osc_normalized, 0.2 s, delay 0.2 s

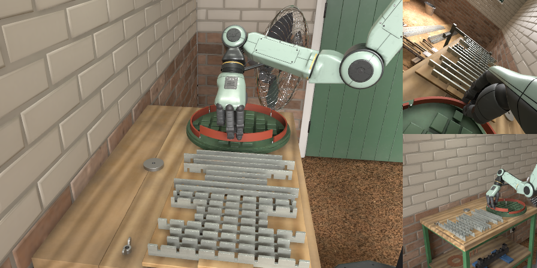R 533 -168 59, -1 -1 -100, 35 94 -2, 0, tips 19 46 148, 31 63 150, 8 65 149, -13 51 68. Base. Camera 776 733 514, -14 -88 -44, -99 16 -1

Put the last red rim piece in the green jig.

[0.003, -0.001, -0.027, 0.003, 0.002, -0.015, 1.00, 0.000, 0.000, 0.000, 0.000, 0.000, 0.000, 0.000, 0.000, 0.000, 0.000, 0.000, 0.000, 0.000, 0.000, 0.000]
